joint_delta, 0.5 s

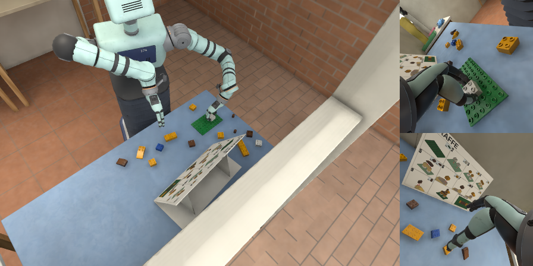R joints 142 41 -110 113 -116 71 -97, 484 3 246, 0 0 -100, 100 0 0, 81, tips 13 -10 103, 18 89 104, 3 89 105. L joints 12 59 -1 113 112 -88 -21, 415 307 31, 1 0 -100, -35 94 0, 26, tips 13 -18 105, 17 -57 105, 4 -57 105. Torso joints 180. Camera 1169 -124 1156, -50 24 -83, 36 93 6

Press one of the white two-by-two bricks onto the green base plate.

R500500500499500500500500 L498496498499495504500485t501482496i500511497m500506498
